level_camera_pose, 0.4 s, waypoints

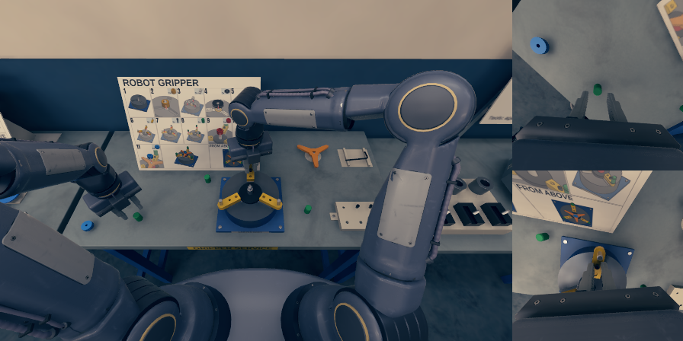R -16 544 397, 0 100 0, 96 0 27, 13. L -353 587 280, 0 100 0, 71 0 71, 35. Base. Head 0 54. Camera 647, 0 81 58, 100 0 0
R496636349500600500596500527013 L412647320500600500571500571035 B500500500 E500500

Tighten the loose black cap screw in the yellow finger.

R496636349500600500539500592013 L412647320499600501570500571035
